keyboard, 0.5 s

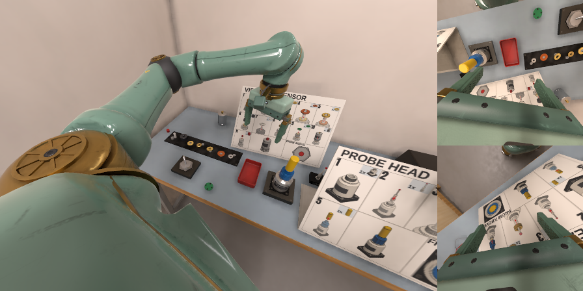R 517 298 81, 0 100 0, -71 0 71, 110. L 141 299 373, 0 100 0, -67 0 74, 110. Base. Head 48 45. Camera 547, 0 71 71, 100 0 0

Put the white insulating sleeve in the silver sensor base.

L> a51 f33 w25 q3 x40
